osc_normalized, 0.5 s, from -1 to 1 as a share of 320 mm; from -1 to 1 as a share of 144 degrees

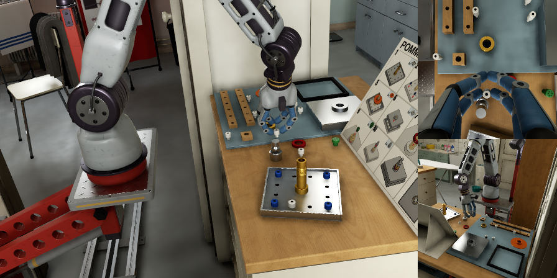R 723 31 72, 0 34 -94, 100 1 0, 0, tips 18 -6 146, 18 7 146, -18 12 147, -18 -16 147. Base. Camera 519 -952 600, 2 87 -48, 99 -8 -11

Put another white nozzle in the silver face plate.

[0.012, -0.328, 0.013, 0.000, 0.000, 0.000, 1.00, 0.000, -0.007, 0.003, 0.000, 0.009, 0.003, 0.000, 0.008, 0.003, 0.000, -0.006, 0.003, 0.000, 0.000, 0.000]
